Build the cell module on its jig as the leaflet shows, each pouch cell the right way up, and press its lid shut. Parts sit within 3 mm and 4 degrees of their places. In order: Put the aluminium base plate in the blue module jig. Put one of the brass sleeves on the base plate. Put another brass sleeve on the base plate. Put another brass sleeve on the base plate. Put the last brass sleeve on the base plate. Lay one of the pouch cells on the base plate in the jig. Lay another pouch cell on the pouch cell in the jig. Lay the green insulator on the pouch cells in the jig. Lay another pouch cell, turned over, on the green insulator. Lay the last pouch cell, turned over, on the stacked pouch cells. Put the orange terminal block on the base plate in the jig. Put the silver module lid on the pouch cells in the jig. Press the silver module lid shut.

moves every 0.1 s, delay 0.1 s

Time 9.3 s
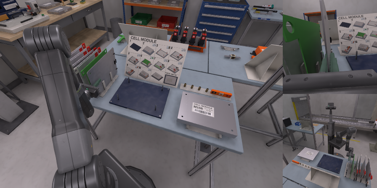C548 R432639407534500594594500466002e428550347 E450548

R500489499
R500477500
R501462500500500500500
R501453499498500501500
R501446500493500503500
R501443500488500504500
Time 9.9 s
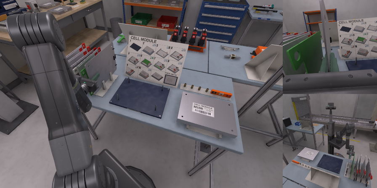C548 R433626408534505594594500466002e432536335 E450548

R501445501486500505500
R501450501485500506500
R501460502485500506500
R501468503486500505500
R501475503488500504500
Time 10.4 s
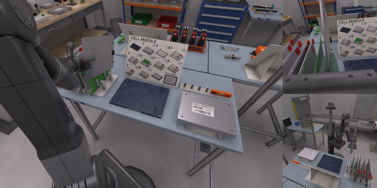C548 R433600409531537587594500466002e443514301 E450548

R500478503490500503500
R501481503490500503500
R502483503490500504500
R503484504489500504500
R503484505488501504500
